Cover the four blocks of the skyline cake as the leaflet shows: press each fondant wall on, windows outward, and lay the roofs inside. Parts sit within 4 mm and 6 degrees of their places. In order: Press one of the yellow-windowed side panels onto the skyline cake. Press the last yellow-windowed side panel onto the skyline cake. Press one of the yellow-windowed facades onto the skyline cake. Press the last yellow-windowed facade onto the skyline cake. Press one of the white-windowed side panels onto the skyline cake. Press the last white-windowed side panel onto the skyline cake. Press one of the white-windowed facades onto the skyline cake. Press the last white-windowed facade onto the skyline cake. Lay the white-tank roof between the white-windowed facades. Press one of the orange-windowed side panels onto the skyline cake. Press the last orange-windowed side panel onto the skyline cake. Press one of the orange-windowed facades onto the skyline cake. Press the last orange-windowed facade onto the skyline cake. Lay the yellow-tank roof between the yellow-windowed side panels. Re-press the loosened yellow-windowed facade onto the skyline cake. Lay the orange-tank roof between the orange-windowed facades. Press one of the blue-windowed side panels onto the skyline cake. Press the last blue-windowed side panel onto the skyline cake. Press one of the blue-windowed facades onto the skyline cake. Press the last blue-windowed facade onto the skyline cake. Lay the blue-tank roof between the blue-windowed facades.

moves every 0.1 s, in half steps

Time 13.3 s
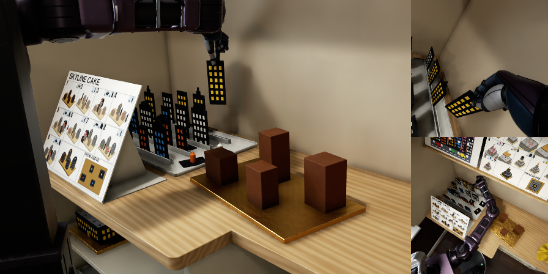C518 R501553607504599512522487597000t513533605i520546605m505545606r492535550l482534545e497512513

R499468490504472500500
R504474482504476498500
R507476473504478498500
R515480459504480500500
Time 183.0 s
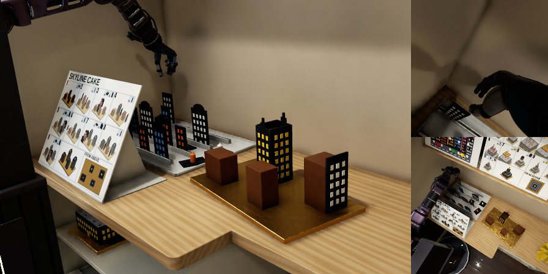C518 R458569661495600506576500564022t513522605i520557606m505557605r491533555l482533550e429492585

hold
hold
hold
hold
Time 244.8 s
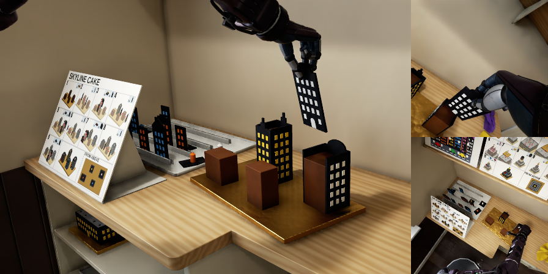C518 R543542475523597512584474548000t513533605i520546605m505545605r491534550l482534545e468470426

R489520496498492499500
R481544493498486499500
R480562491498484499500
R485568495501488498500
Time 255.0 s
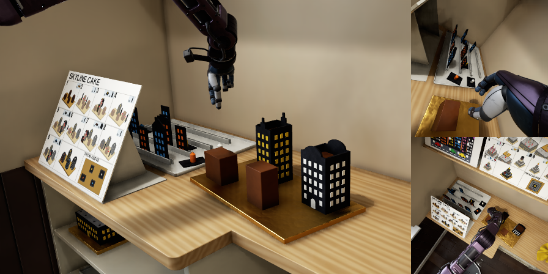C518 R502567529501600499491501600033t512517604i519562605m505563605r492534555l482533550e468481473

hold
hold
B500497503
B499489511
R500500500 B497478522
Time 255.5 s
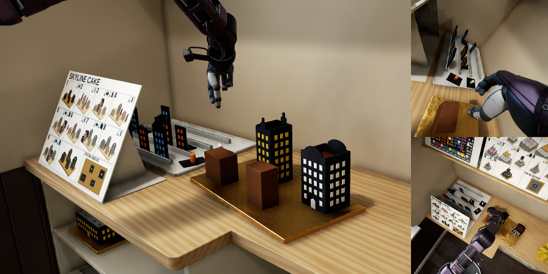C518 R501566530501600500490501599033t512517604i519562605m505563605r492534555l482533550e469481475

B496468533
B496459542
B496453549
B496450551
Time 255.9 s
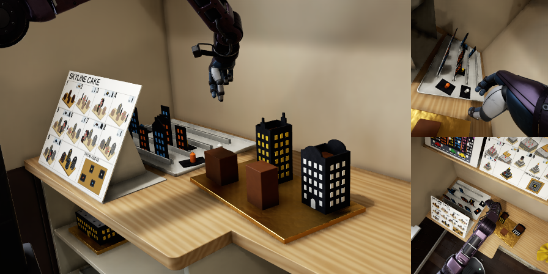C518 R503567550501600500478501598033t512517604i519562605m505563605r492534555l482533550e477481491

B496451550
R494496499 B496455546
B497462540
B497472530
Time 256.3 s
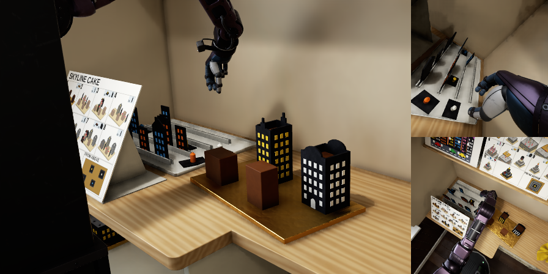C518 R501567573501600499465501594033t512517604i519562605m505563605r492534555l482533550e483480511

B498483518
hold
hold
hold
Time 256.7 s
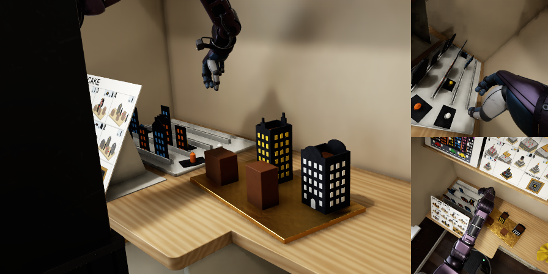C518 R499567578501600500462501592033t512517604i519562605m505563605r492534555l482533550e484480515

hold
hold
hold
hold
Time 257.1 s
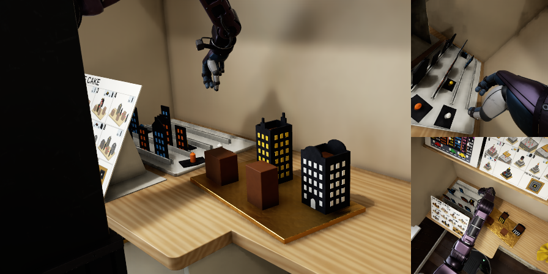C518 R500567578501600500462501592033t512517604i519562605m505563605r492534555l482533550e484481515

hold
hold
hold
hold
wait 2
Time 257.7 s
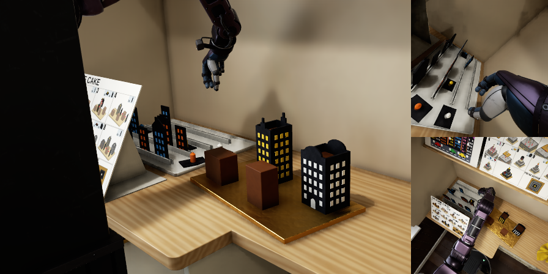C518 R500567578501600500462501592033t512517604i519562605m505563605r492534555l482533550e484481515

R500524497
R504550498
R507580498
R507596500
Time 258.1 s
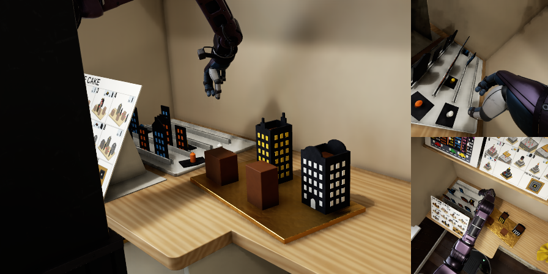C518 R501575578501600500462501592033t512517604i519562605m505563605r492534555l482533550e486488517

R506608499501502498500
R503610500
R500604500
R498592499
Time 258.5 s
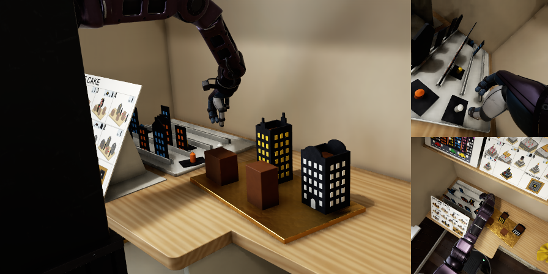C518 R502596579501600500463501593033t512517604i519562605m505563605r492534555l482533550e487507518

R498578496
R496562495
R497546498
R497534498
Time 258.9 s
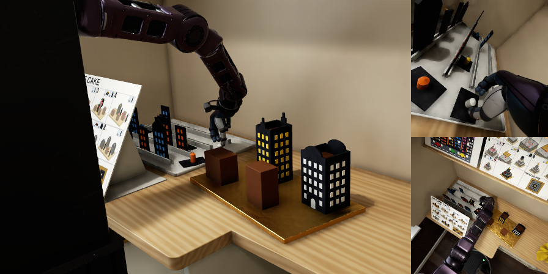C518 R502609578501600500463501593033t512517604i519562605m505563605r492534555l482533550e485522517

R497518498
R497506498
hold
hold
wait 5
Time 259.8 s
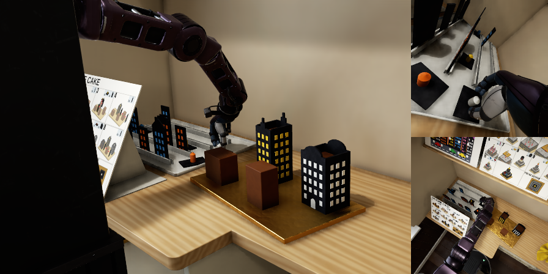C518 R502612578501600500463501593033t512517604i519562605m505563605r492534555l482533550e485525517

R495496496
hold
hold
hold
R498498499t500506500i500496500m500495500
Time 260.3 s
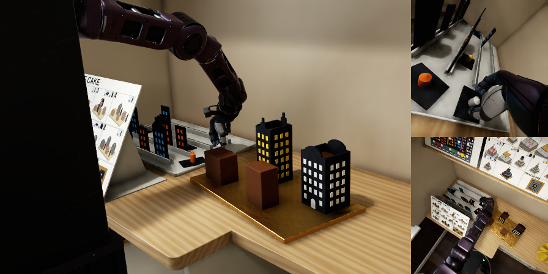C518 R502612578501600500463501593033t512517604i519562605m505563605r492534555l482533550e485525517

hold
Rt500506500i500495500m500495500
Rt500505500i500495500m500494500
Rt500504500i500496500m500494500
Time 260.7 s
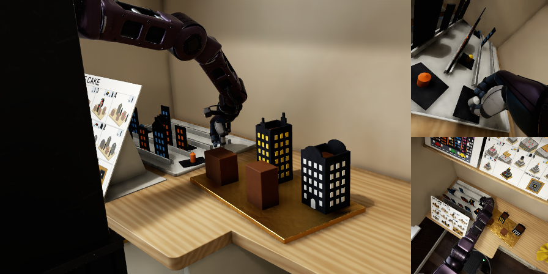C518 R502612578501600500463501593019t512524605i519556605m505555606r492534555l482533550e485525517

Rt500504500i500495500m500494500
Rt500504500i500495500m500494500
Rt500504500i500495500m500494500
Rt500499500i500495500m500499500
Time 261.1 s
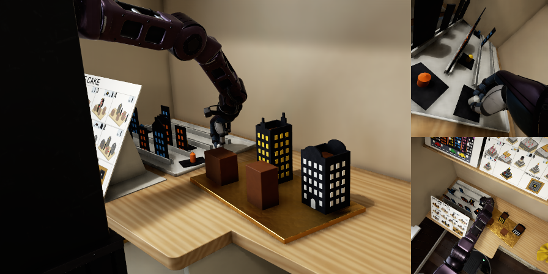C518 R502612578501600500463501593011t512526605i520551606m506550606r492534555l482533550e485525517

Rt500502499i500499500m500498499
hold
Ri500501499r500500499
Rl500500499
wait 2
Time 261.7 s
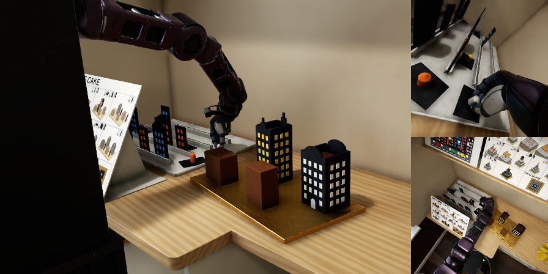C518 R502612578501600500463501593012t513526604i520551605m506550606r492534554l482533549e485525517

R497476498
R495452496502500501500
R497422498502498501500
R498406496500494500500
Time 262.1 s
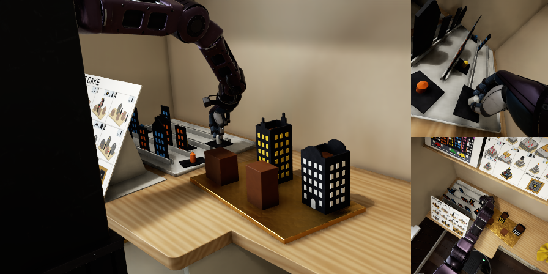C518 R502602578501600501462500593012t513526604i520551605m506550606r492534554l482533549e487516517

R498390496500492500500
R496384495499492502500e501400498
R496384495499492502500
R495390496499492502500
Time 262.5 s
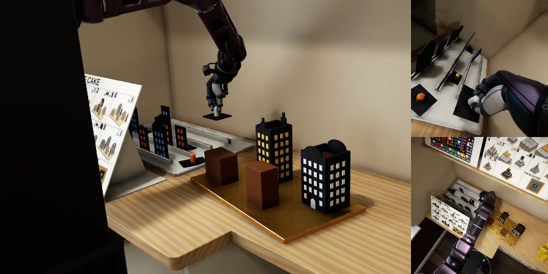C518 R502580578501600501457500590012t513526604i520551605m506550606r492534554l482533549e487495517

R497402498500494500500
R497416498500494500500
R502430491500494500500
R504446481499492502500
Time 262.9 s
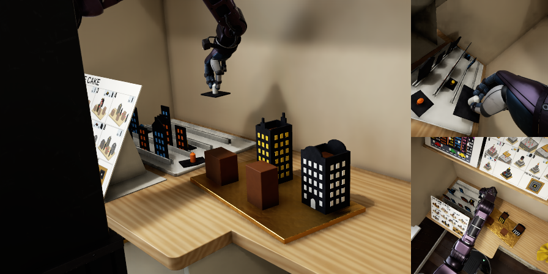C518 R502565577501600501454500589012t513526604i520551605m506550606r492534554l482533549e485482515

R512464464500488500500
R516482447500484500500
R521494438500480500500
R521498441499482502500
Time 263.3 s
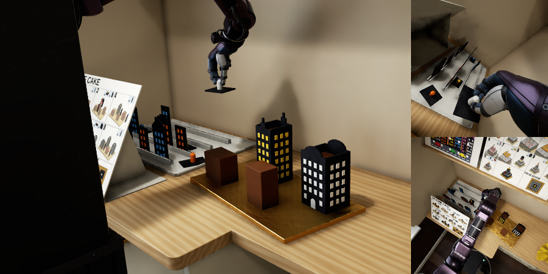C518 R506562567501600501444499583012t513526604i520551605m506550606r492534554l482533549e486478511

R514498461499488502500
R505498484498494499500
hold
hold
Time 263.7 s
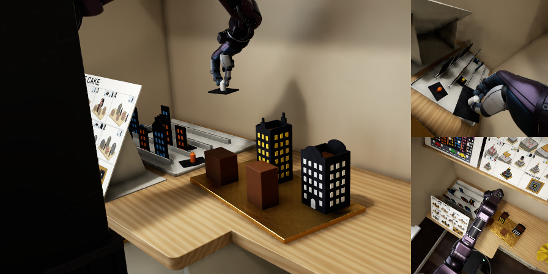C518 R507562564501600500441500581012t513526604i520551605m506550606r492534554l482533549e487477510

hold
hold
hold
R497500500
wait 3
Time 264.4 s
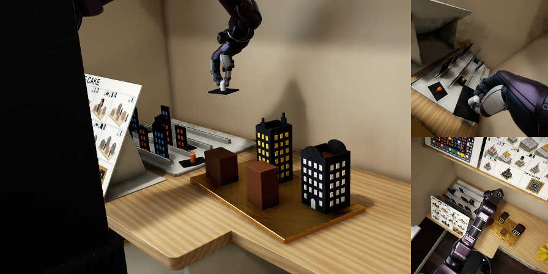C518 R507562564501600500441500581012t513526604i520551605m506550606r492534554l482533549e487478510

R497500498 B497501496
B489504484
B478509468
B467513452
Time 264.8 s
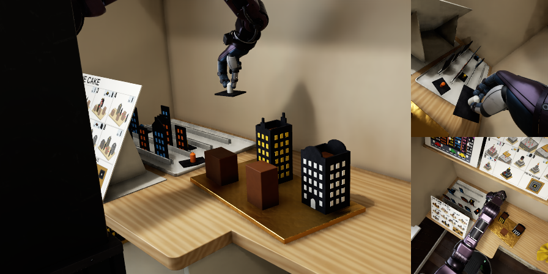C518 R512562559501600500443501582012t513526604i520551605m506550606r492534554l482533549e492477502

B458517440
B453519433
R497496496502500501500 B453520432
B455519433
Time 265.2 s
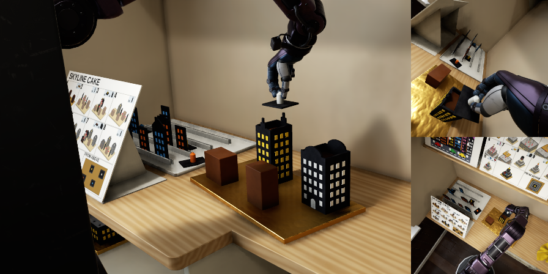C518 R542562512501600500461500592012t513526604i520551605m506550606r492534554l482533549e510477465

R495498502 B461517442
B469513454
B480508471
B491503487
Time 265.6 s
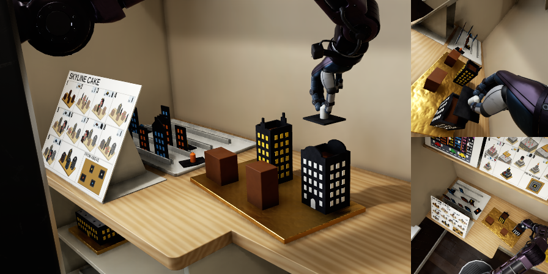C518 R556561478501600501474499597012t513526604i520551605m506550606r492534554l482533549e518478437

hold
hold
hold
hold
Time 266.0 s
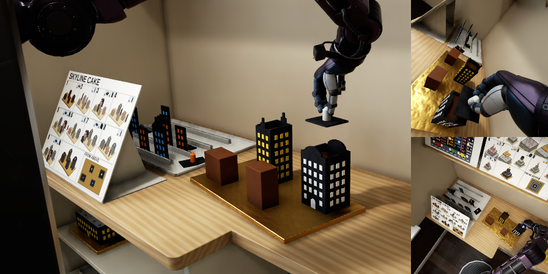C518 R557562479501600500475500597012t513526604i520551605m506550606r492534554l482533549e518478436

hold
hold
hold
hold
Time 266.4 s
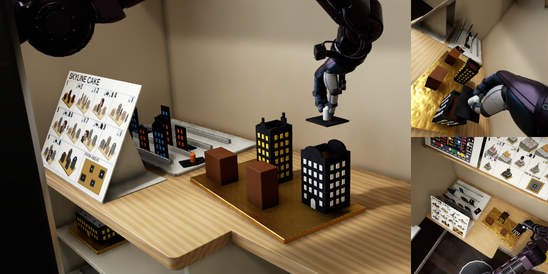C518 R557562478501600501475500597012t513526604i520551605m506550606r492534554l482533549e518478436

hold
hold
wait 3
R497518505501498498500
R496536509502496499500
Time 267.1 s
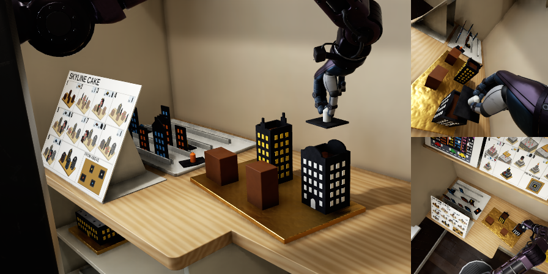C518 R557564479501600501474500597012t513526604i520551605m506550606r492534554l482533549e518478436

R496546509
R498544508502498499500
R495538505
R494530500
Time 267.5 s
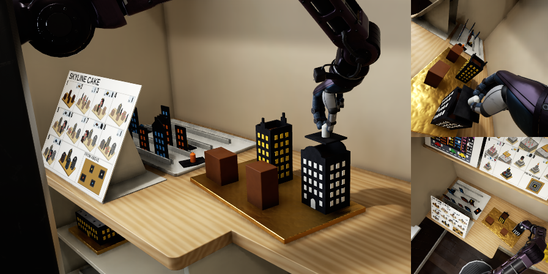C518 R556572480501600502473498596012t513526604i520551605m506550606r492534554l482533549e520485437

R496516499
hold
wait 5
R496498501
R495498503
